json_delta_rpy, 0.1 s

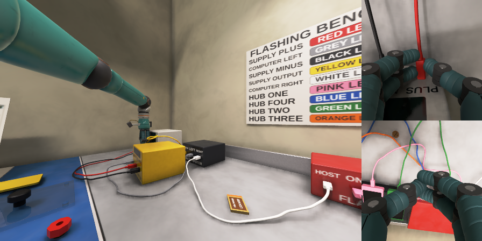R 387 -224 242, 9 1 -100, -7 100 0, 0, tips 0 -3 144, 12 3 145, -12 3 146. L 571 588 49, -1 0 -100, 35 94 -1, 3, tips 0 10 145, 12 -10 146, -12 -11 147. Base. Head 36 0. Camera 171 53 186, 81 59 0, 59 -81 0

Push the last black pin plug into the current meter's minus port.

{"left": {"position": {"x": -1.8, "y": 0.5, "z": -1.0}, "grip": 0.00}}
